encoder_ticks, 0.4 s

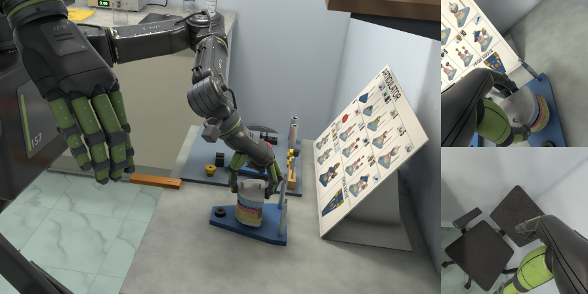R joints 149 61 -96 113 -84 114 -105, 357 -310 379, 0 0 -100, 86 -51 0, 96, tips 15 -12 123, 21 106 124, 4 106 125, -13 107 122, -28 104 102. L joints 101 30 -102 110 59 -80 92, 504 82 89, 0 1 -100, -99 -13 0, 52, tips 15 -14 124, 24 -80 126, 7 -81 125, -10 -43 56, -22 -42 51. Torso joints 380. Base. Camera 583 -726 645, -16 85 -49, 97 22 7
3742,2741,954,3334,1097,3345,850,96,15,-12,123,21,106,124,4,106,125,-13,107,122,-28,104,102,3199,2393,887,3303,2721,1132,3095,52,15,-14,124,24,-80,126,7,-81,125,-10,-43,56,-22,-42,51,380,0,0,2048

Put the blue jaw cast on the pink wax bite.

3742,2741,954,3334,1097,3345,850,96,15,-12,123,21,106,124,4,106,125,-13,107,122,-28,104,102,3199,2392,887,3303,2721,1132,3096,71,15,-1,125,24,-91,126,7,-92,126,-10,-42,58,-21,-41,51,380,0,0,2048
